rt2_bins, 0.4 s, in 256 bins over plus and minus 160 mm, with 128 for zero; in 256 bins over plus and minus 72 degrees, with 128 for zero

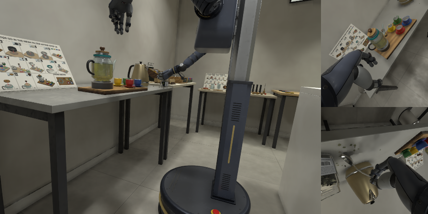R 502 -470 902, 93 -37 -5, 26 72 -64, 0, tips 14 42 124, 24 53 125, 7 53 125, -10 43 56, -22 42 51. L 382 345 1096, 0 0 -100, -86 51 0, 46, tips 15 -16 124, 24 -77 125, 6 -78 126, -10 -40 66, -22 -39 60. Base. Camera -29 1023 931, 31 -93 -19, -94 -33 7

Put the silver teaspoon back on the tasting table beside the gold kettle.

0 127 121 128 127 128 129 255 129 128 128 128 128 128 127 129 128 128 128 128 128 128 128 128 128 128 128 128 128 133 128 128 128 128 128 128 128 128 128 128 128 128 128 128 128 128 128 128
